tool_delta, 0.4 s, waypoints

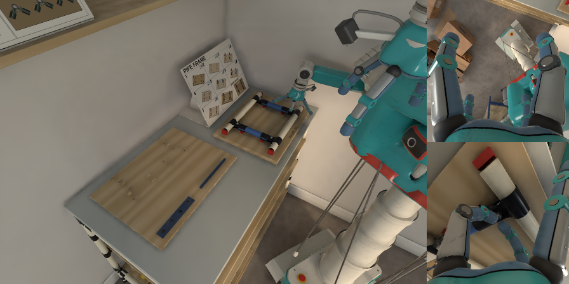R 391 759 1015, -5 100 4, -42 1 -91, 6, tips 0 -10 112, 94 0 111, 0 9 111, -96 0 108. L 248 225 291, 0 100 0, -45 0 89, 126, tips 0 73 123, 73 0 123, 0 -73 123, -73 0 123. Base. Camera 1616, 0 70 72, 100 0 0

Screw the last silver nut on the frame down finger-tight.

R501500505500500416501t500500500i502500498r501500500 L500500500500500500500 B500500500
